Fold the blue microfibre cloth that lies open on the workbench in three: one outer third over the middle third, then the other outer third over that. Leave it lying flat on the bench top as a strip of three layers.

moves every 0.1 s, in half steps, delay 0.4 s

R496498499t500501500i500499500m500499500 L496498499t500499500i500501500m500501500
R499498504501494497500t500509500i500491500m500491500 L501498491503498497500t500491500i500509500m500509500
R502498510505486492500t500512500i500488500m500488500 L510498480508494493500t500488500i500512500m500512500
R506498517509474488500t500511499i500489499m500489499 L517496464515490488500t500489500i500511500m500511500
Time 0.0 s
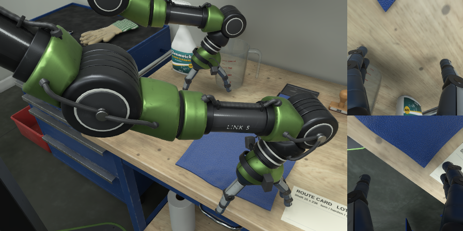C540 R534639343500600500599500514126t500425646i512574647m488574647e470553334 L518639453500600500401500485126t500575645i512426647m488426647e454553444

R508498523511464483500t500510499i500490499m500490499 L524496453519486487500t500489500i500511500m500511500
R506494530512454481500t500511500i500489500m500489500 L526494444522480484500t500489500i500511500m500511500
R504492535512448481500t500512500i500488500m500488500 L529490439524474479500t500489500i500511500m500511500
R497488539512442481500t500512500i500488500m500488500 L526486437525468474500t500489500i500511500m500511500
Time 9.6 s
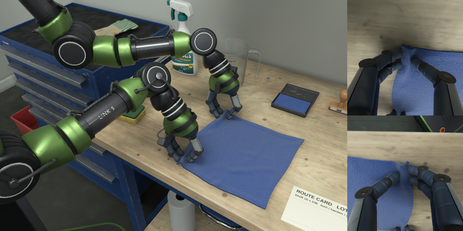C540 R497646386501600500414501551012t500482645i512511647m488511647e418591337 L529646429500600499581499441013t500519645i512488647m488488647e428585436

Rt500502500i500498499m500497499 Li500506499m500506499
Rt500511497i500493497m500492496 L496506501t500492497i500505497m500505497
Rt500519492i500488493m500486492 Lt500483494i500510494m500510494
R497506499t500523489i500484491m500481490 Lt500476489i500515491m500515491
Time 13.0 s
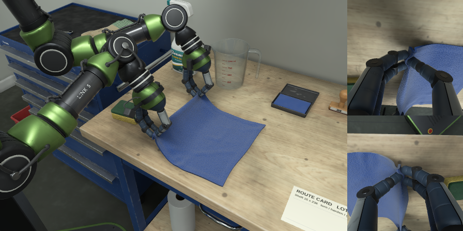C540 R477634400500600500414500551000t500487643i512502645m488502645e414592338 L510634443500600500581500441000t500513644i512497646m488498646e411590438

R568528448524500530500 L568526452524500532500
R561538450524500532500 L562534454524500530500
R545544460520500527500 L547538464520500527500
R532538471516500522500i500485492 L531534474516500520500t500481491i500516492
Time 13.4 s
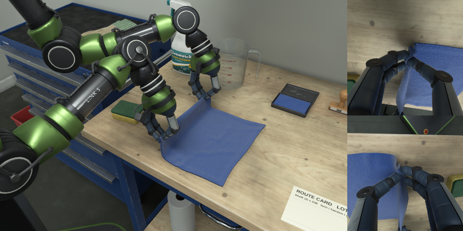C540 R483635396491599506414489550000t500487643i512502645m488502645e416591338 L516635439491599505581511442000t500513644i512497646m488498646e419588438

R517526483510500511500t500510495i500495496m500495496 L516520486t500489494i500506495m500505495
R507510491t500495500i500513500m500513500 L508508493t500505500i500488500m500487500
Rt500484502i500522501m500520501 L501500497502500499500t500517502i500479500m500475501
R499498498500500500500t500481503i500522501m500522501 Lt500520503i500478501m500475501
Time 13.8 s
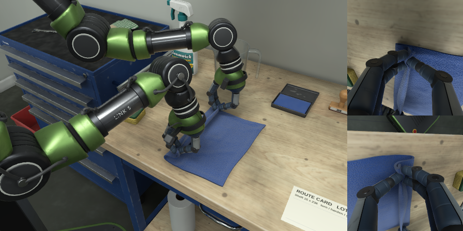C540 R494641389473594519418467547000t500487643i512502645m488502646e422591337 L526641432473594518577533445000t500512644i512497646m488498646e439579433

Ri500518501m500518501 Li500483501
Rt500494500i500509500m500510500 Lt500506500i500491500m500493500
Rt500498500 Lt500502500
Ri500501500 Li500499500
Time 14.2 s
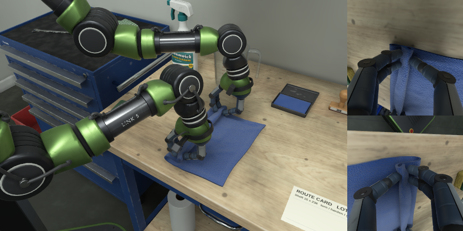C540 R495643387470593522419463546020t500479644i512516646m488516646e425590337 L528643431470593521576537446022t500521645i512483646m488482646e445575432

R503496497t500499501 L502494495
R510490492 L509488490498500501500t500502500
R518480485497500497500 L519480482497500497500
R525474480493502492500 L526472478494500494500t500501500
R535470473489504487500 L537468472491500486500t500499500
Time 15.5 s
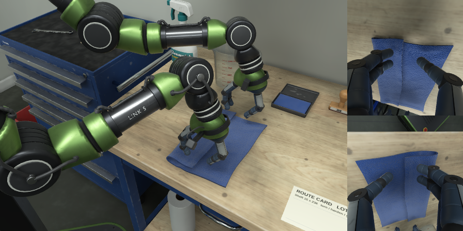C540 R509637378483598513418479552043t500469646i512529646m488529646e429589338 L541636421482598512580521443042t500530645i512471647m488471646e450570430

hold
hold
hold
R500502500 L500502500
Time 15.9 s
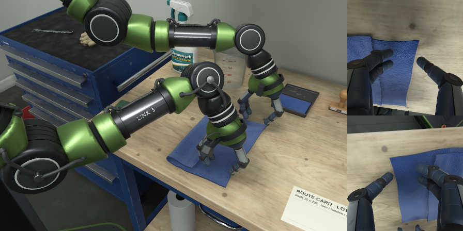C540 R520638370495600504418493557043t500469646i512529646m488529646e432588339 L552638413494600503581506442042t500530645i512471647m488471646e455566428

R503518497 L501518497500502500500
R507532495 L505532496
R507536495 L503538497
R506530498 L501530497
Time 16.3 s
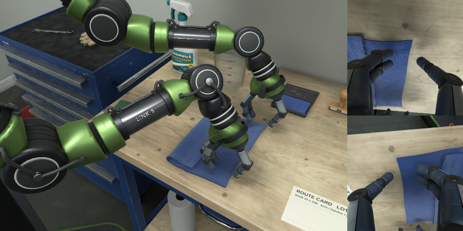C540 R522639369499600501419498558043t500469646i512529646m488529646e432588339 L554639412498600501582502443042t500530645i512471647m488471646e455566428

R502518499 L497518499
hold
hold
hold
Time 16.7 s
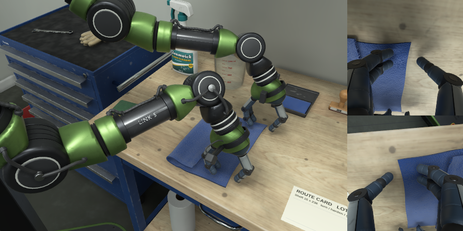C540 R523644368498600501419498558043t500469646i512529646m488529646e432588339 L555644411498600501581502442042t500530645i512471647m488471646e458562428

R497500499500498500500
Rt500501500
hold
Rm500500501
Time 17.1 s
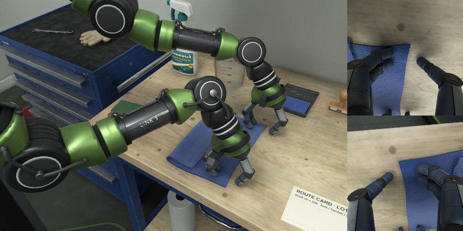C540 R523646368499600501419498558043t500469646i512529646m488529646e433588339 L555646411498600501581502442042t500530645i512471647m488471646e460561428

R498502501i500501501 L496502501
R498504501 L496504501
R498506501
Rm500501500 L497504499
hold
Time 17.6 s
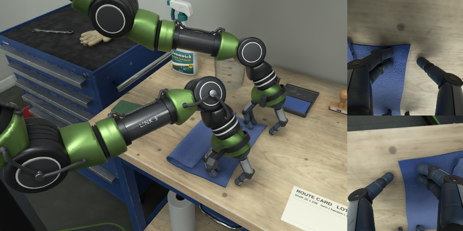C540 R523646368498600501418498557042t500470646i512529646m488529646e432588339 L555646411498600501581502442042t500530645i512471647m488471646e460560428

Rt500505499i500496500m500496500 L497506499t500496500i500504500m500504500
Rt500506500i500495500m500495500
Ri500495500 Lt500495500
Rt500505500i500495500m500495500 Lt500496500i500505500m500505500
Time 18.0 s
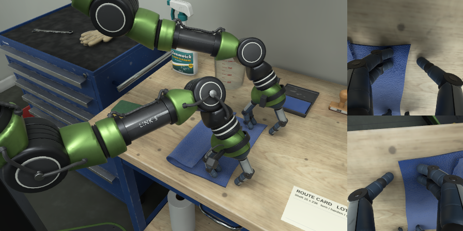C540 R523646368498600501418498557041t500470646i512528647m488528647e433588339 L555646411498600501581502442042t500530645i512471646m488471646e461560428

Rt500506500i500495500m500495500 L497504499t500496500
Rt500506500i500495500m500495500 Lt500496500i500504500m500504500
Rt500505500i500495500m500495500 Lt500496500i500504500m500504500
Rt500505500m500495500 L496504499t500496500i500504500m500504500
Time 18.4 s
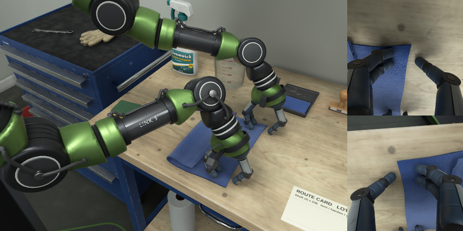C540 R523646369498600501418498557033t500475646i512526646m488525647e433588339 L555646411498600501581502442036t500526645i512473646m488473646e461559428

Rt500505500i500496500 Lt500496500i500504500m500504500
Rt500505500i500496501m500496501 Lt500496500i500504500m500504500
R499506498t500506500i500496501m500496501 Lt500496500m500504500
Rt500506500i500496500m500495500 Lt500496500i500504500
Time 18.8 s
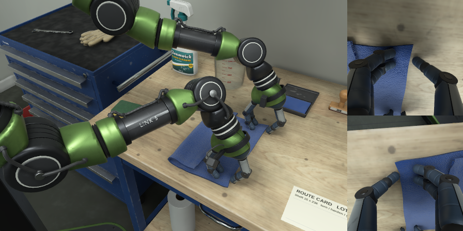C540 R523646369498600501418498557022t500482646i512521646m488521646e433588339 L555646411498600501581502442028t500521645i512476646m488476646e461559428

Rt500506500i500495500m500494500 L497506499t500496501m500504501
Rt500506500i500495500m500494500 Lt500496501i500503501
R499504498t500506500i500495500m500495500 Lt500495500i500503501m500504501
Rt500506499i500495500m500494500 Lt500494499i500504500m500505500
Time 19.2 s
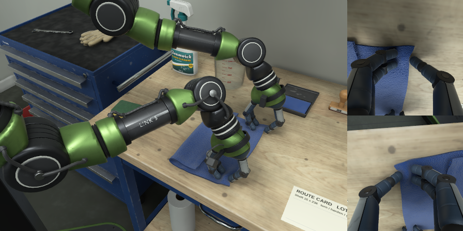C540 R523646369498600501418498557013t500488646i512518647m488517647e433588339 L555646411498600501581502442020t500516645i512479646m488480646e461559428

R499506498i500495500m500499500 L497506499t500494499i500504500m500505500
Rt500503499i500495500 L497504499t500495500i500504500m500505500
Ri500499500m500498499 Lt500495500i500504500m500505500
Rt500511495i500493497m500491497 Lt500495500i500504500m500505500
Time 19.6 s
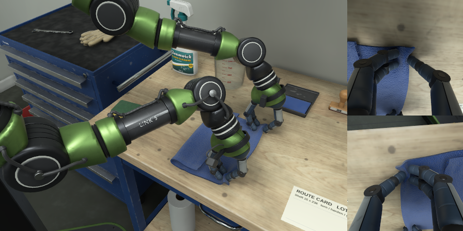C540 R523646369498600501418498557002t500494646i512513647m488513647e433588339 L555646411498600501581502442013t500512646i512482646m488482647e461559428

Rt500519489i500486494m500484494 Li500505500m500506500
Rt500525484i500481491m500480491 Lm500501500
Rt500524485 Lt500499499i500506500
Li500506499
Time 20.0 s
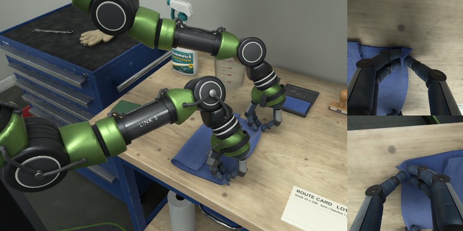C540 R523646369498600501418498557001t500494647i512512647m488513647e433588339 L555646411498600501581502442003t500506646i512485646m488486647e461559428

Ri500482492 Lt500493497i500505498m500506498
Lt500484492i500511495m500513495
L496504499t500477487i500517492m500519492
R499506496 Lt500477486i500518492m500520492
Lm500520492
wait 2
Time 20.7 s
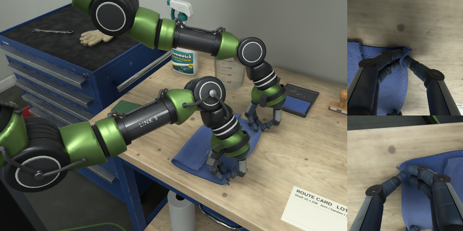C540 R523646369498600501418498557000t500496645i512511646m488511646e433588339 L555646411498600501581502442000t500503645i512487647m488486647e461559428

R492484501497502497500 L492484503499500496500
R486464507495502493500 L484462508495500493500
R472446517494500489500 L473444518494500489500
R460440525491500488500 L459438528491500488500
R451450528491500488500 L451448535491500488500
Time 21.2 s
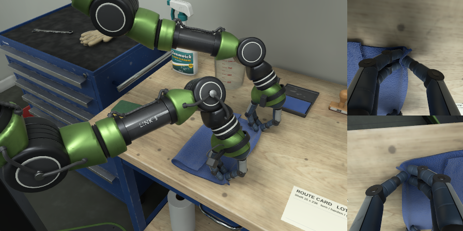C540 R523646369499600501418498557000t500496645i512511646m488511646e433588339 L555646411498600501581502442000t500503645i512488646m488487647e461560428

R451464530492500490500 L451464535492500490500
R467482520 L466480525495500493500
hold
hold
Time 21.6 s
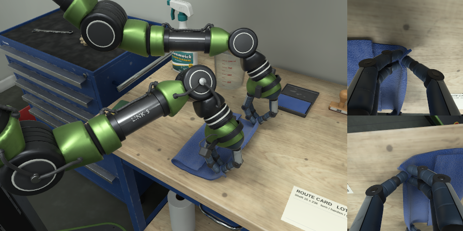C540 R520639371504600498418504558000t500496645i512511646m488511646e429589338 L552639413503600498581496442000t500503645i512488646m488488647e449571430

R499500498
hold
hold
hold
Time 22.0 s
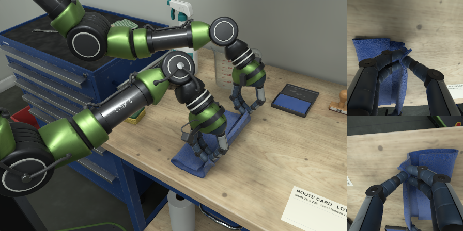C540 R514634375508600495419510558000t500496645i512511646m488511646e425590338 L545634418508599494581490442000t500503645i512488646m488488647e440578433

R484500508496500495500 L484498510499500496500
R470500517492500490500 L473500518495500491500
R454504527490500484500 L458504530488500485500
R446508534486498479500 L449510535486500479500
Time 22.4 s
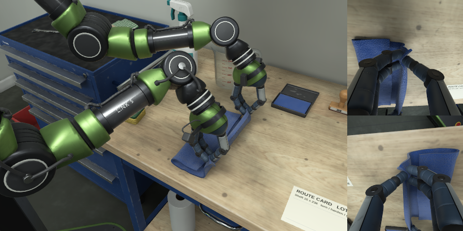C540 R514634375508600495419510558000t500496645i512511646m488511646e425590339 L546634418508600494581490442000t500503645i512488646m488488647e440578433

R445520535484498478500 L446520539484500478500
R448530534484498478500 L451528535486500478500
R460534525487500481500 L461532529486500479500
R472532517490500484500t500522486 L473532520489500483500m500518492
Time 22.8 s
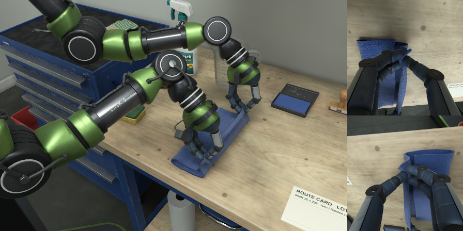C540 R511634377513599491419515557000t500496645i512511646m488511646e422591338 L542634420512599491581485443000t500503645i512488646m488488647e434582434

R482522509t500512492i500491496m500490496 L483520512t500489492i500509495m500510495
R489510504t500491498i500506499m500506499 L489508506496500495500t500510499i500495499m500495499
Rt500478500i500517501m500517500 Lt500525500i500484500m500484500
Rt500477501i500520502m500519501 Lt500526501i500482501m500482501
